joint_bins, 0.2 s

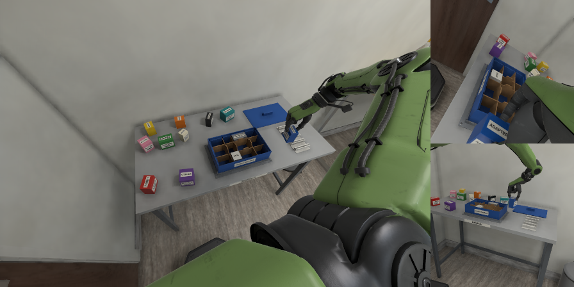R joints -59 114 56 72 53, 401 -542 183, -1 0 -100, 32 95 -1, 18, tips 15 23 125, 15 68 125, 7 44 67, -10 41 60. Torso joints 758. Base. Head -25 52. Camera 118 -32 686, 56 -26 -79, -42 -91 0

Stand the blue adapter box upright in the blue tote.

136 126 141 107 150 7 128 128 128 128 128 128 128 128 128 128 128 128 128 128 128 128 128 128
